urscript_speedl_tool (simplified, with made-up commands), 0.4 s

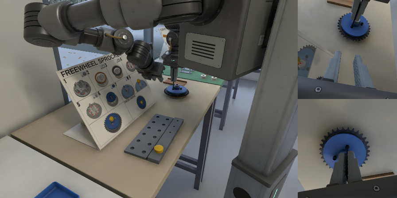R 130 382 979, 0 100 -1, -88 0 48, 5. L 40 328 849, 37 71 61, 86 0 -52, 24. Base. Camera 1358, 0 45 89, 100 0 0

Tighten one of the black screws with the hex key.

right: speedl(in_tool([0.001, -0.002, 0.000, 0.00, 0.00, 1.84]), a=5)
right: rq_move(254)
left: speedl(in_tool([0.000, 0.000, 0.000, 0.00, 0.00, 0.00]), a=5)
left: rq_move(198)
set_base([0.000, 0.000, 0.000])
